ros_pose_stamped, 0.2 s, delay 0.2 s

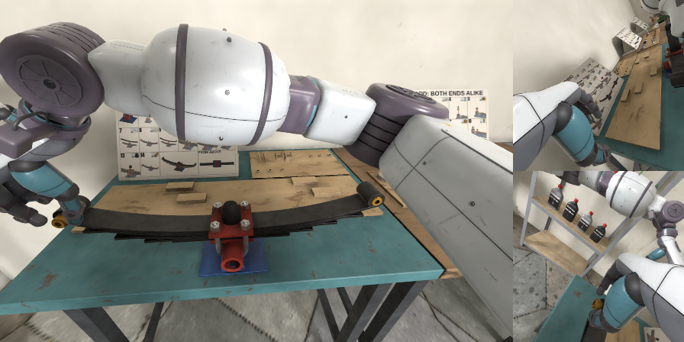R 535 312 158, 10 5 -99, 0 100 5, 19, tips 22 30 153, 23 85 155, 8 54 93. L 711 493 185, 17 -20 -97, -63 73 -26, 57, tips 21 -19 153, 30 -97 155, 6 -96 155. Base. Head -4 31. Camera 271 -6 392, 85 -6 -52, -7 -100 0
right_pose: {position: {x: 0.5355, y: 0.3117, z: 0.1575}, orientation: {x: 0.002, y: 0.998, z: 0.024, w: 0.050}}
right_gripper: {position: 0.0189}
right_thumb: {thumb_x: 0.0216, thumb_y: 0.0303, thumb_z: 0.1529}
right_index: {index_x: 0.0228, index_y: 0.0848, index_z: 0.1546}
right_middle: {middle_x: 0.0083, middle_y: 0.0544, middle_z: 0.0927}
left_pose: {position: {x: 0.7113, y: 0.4932, z: 0.1854}, orientation: {x: -0.345, y: 0.929, z: -0.124, w: 0.046}}
left_gripper: {position: 0.0570}
left_thumb: {thumb_x: 0.0213, thumb_y: -0.0190, thumb_z: 0.1529}
left_index: {index_x: 0.0299, index_y: -0.0967, index_z: 0.1548}
left_middle: {middle_x: 0.0058, middle_y: -0.0961, middle_z: 0.1547}
base: {forward: 0.0000, left: 0.0000, turn_left: 0.000}
head: {pan: -0.070, tilt: 0.542}

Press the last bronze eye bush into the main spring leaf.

right_pose: {position: {x: 0.5355, y: 0.3117, z: 0.1525}, orientation: {x: 0.002, y: 0.998, z: 0.024, w: 0.051}}
right_gripper: {position: 0.0130}
right_thumb: {thumb_x: 0.0212, thumb_y: 0.0312, thumb_z: 0.1539}
right_index: {index_x: 0.0229, index_y: 0.0845, index_z: 0.1546}
right_middle: {middle_x: 0.0079, middle_y: 0.0543, middle_z: 0.0927}
left_pose: {position: {x: 0.7114, y: 0.4934, z: 0.1852}, orientation: {x: -0.345, y: 0.929, z: -0.124, w: 0.046}}
left_gripper: {position: 0.0567}
left_thumb: {thumb_x: 0.0213, thumb_y: -0.0193, thumb_z: 0.1528}
left_index: {index_x: 0.0298, index_y: -0.0966, index_z: 0.1548}
left_middle: {middle_x: 0.0058, middle_y: -0.0960, middle_z: 0.1547}
base: {forward: 0.0000, left: 0.0001, turn_left: 0.000}
